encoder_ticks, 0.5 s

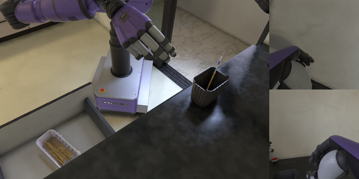R joints 101 5 -75 96 38 -54 97, 765 349 467, 13 72 -68, 90 21 39, 32, tips 26 53 218, 41 111 219, 11 111 219, -17 71 116, -37 69 104. L joints 47 106 -34 112 42 -39 137, 801 836 470, 85 -25 -46, -31 -95 -7, 168, tips 26 19 216, 37 -182 218, 7 -183 219, -22 -184 213, -49 -181 180. Torso joints 270. Camera 1429 313 970, -67 -9 -74, -13 99 0
3193,2105,1189,3142,2475,1432,3148,32,26,53,218,41,111,219,11,111,219,-17,71,116,-37,69,104,2578,3254,1662,3325,2524,1601,3610,168,26,19,216,37,-182,218,7,-183,219,-22,-184,213,-49,-181,180,270

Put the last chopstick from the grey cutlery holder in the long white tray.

3189,2034,1163,3011,2496,1590,3077,32,26,52,217,41,111,219,11,111,219,-17,71,116,-37,68,105,2577,3255,1662,3323,2528,1605,3607,168,26,18,216,37,-182,218,7,-183,219,-22,-184,213,-49,-181,180,270
